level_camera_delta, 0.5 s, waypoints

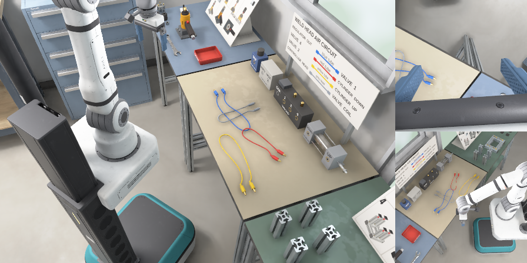R -188 711 1084, 1 100 0, -82 1 58, 110. Base. Camera 1059, -1 76 66, 100 1 0

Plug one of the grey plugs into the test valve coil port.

R508502501500500501500 B558494287
